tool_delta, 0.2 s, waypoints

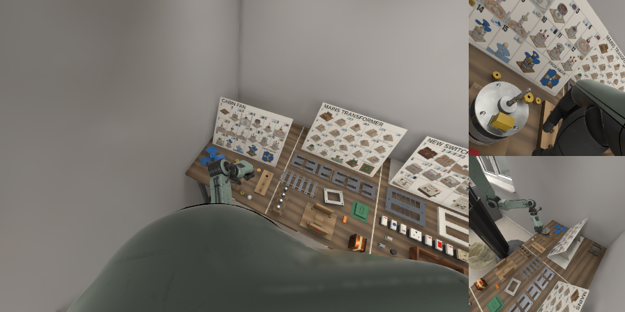R 43 888 430, 13 98 -15, 69 1 72, 16, tips 20 32 149, 20 81 150, 8 52 89, -13 49 80. Base. Head -17 57. Camera 1001, 0 84 54, 100 0 0

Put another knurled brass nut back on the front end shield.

R488487529502492517500t500500500i500500500m500500500r500500499 B500500500
